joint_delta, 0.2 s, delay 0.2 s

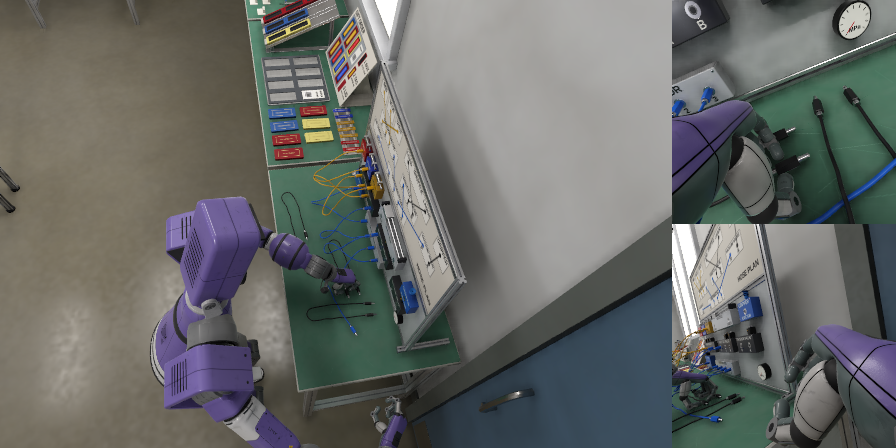R joints 59 46 -80 37 1 76 102, 475 -264 120, -10 86 -50, 80 37 47, 12, tips 18 28 106, 18 66 108, 6 43 74, -10 40 66. L joints 26 37 -42 97 11 -50 60, 461 166 -4, 7 -20 -98, -99 -14 -5, 9, tips 18 -30 106, 18 -64 108, 7 -43 74, -10 -40 66. Torso joints 525. Base. Camera 167 -446 1576, 17 50 -85, 98 -19 8

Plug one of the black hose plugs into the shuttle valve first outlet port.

R501499500499500500500501t500500500m500500499r500500499 L500499500498499501500494t500496501i500506500m500500500r500500500
